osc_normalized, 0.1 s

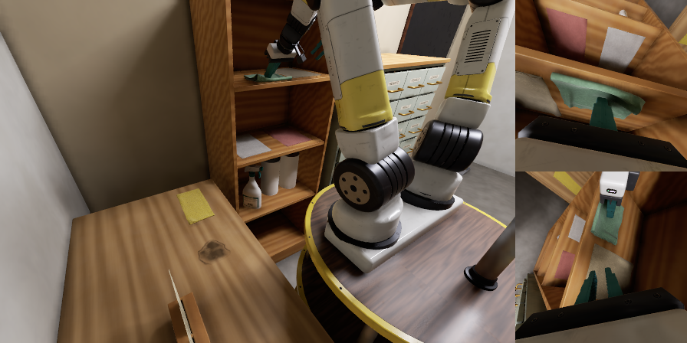R 664 -189 1273, 54 39 -75, 61 43 67, 20. L 706 25 1200, 67 2 -74, -4 100 0, 0. Camera -147 581 1363, 73 -44 -53, -51 -86 1

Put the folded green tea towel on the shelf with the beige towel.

[0.000, 0.000, 0.000, 0.000, 0.000, 0.000, 0.63, -0.051, -0.003, -0.002, -0.003, 0.003, 0.018, 1.00]
